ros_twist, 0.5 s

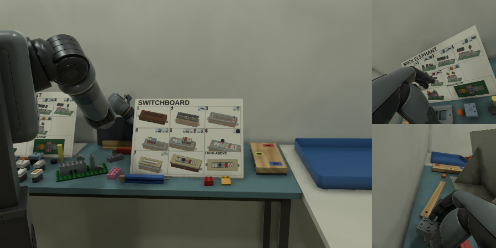R 603 -580 827, 32 -34 -88, -72 -69 1, 26, tips 16 26 123, 26 70 125, 6 68 124, -13 41 58. L 604 -59 1044, 0 0 -100, -100 0 0, 96, tips 17 13 122, 29 -106 123, 6 -107 125, -18 -107 121. Base. Camera -830 -177 1286, 89 -36 -27, -38 -92 -3

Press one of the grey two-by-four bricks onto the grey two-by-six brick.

right_twist: {linear: {x: -0.046, y: 0.090, z: 0.207}, angular: {x: 0.02, y: -0.01, z: 0.75}}
right_gripper: {position: 0.011}
right_thumb: {thumb_x: -0.001, thumb_y: -0.004, thumb_z: 0.002}
right_index: {index_x: 0.000, index_y: 0.004, index_z: 0.000}
right_middle: {middle_x: 0.000, middle_y: 0.002, middle_z: 0.000}
right_ring: {ring_x: 0.000, ring_y: 0.002, ring_z: -0.002}
left_twist: {linear: {x: 0.000, y: 0.000, z: 0.000}, angular: {x: 0.00, y: 0.00, z: 0.00}}
left_gripper: {position: 0.096}
left_thumb: {thumb_x: 0.000, thumb_y: 0.000, thumb_z: 0.000}
left_index: {index_x: 0.000, index_y: 0.000, index_z: 0.000}
left_middle: {middle_x: 0.000, middle_y: 0.000, middle_z: 0.000}
left_ring: {ring_x: 0.000, ring_y: 0.000, ring_z: 0.000}
cmd_vel: {linear: {x: 0.000, y: 0.000}, angular: {z: 0.000}}
